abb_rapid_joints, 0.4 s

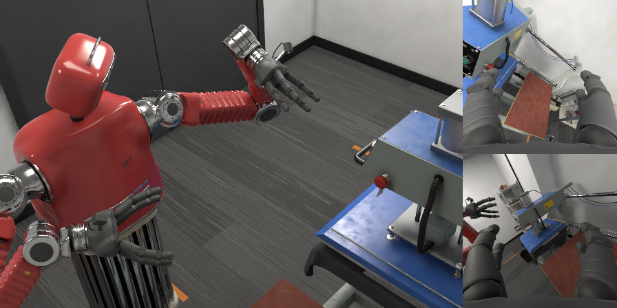R joints 46 48 -20 141 76 -54 128, 408 -65 1436, 48 87 -15, 79 -50 -37, 126, tips 18 -74 147, 18 74 147, -18 74 147, -18 -74 147. L joints 21 63 45 141 -103 102 -25, 371 428 1471, 91 -3 -40, 21 -81 54, 126, tips 18 74 147, 18 -74 147, -18 -74 147, -18 74 147. Torso joints 631. Camera 1141 -481 2280, -59 51 -63, 70 71 -8
T_ROB_R: MoveAbsJ [45.8,47.5,-20.0,141.3,75.6,-53.5,127.8], vmax, fine, tool0;
T_ROB_R: g_MoveTo 126.1;
T_ROB_R: Set_thumb [18.4,-73.8,146.7];
T_ROB_R: Set_index [18.4,73.6,146.7];
T_ROB_R: Set_middle [-18.4,73.6,146.7];
T_ROB_R: Set_ring [-18.4,-73.6,146.7];
T_ROB_L: MoveAbsJ [21.3,62.5,45.1,140.5,-103.3,101.6,-24.8], vmax, fine, tool0;
T_ROB_L: g_MoveTo 126.1;
T_ROB_L: Set_thumb [18.4,74.0,146.6];
T_ROB_L: Set_index [18.4,-74.1,146.5];
T_ROB_L: Set_middle [-18.4,-74.1,146.5];
T_ROB_L: Set_ring [-18.4,74.1,146.5];
Set_torso [630.6];

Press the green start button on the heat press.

T_ROB_R: MoveAbsJ [45.7,47.5,-20.0,141.3,75.5,-53.5,127.8], vmax, fine, tool0;
T_ROB_L: MoveAbsJ [2.5,59.0,57.4,136.1,-104.3,100.7,-25.7], vmax, fine, tool0;
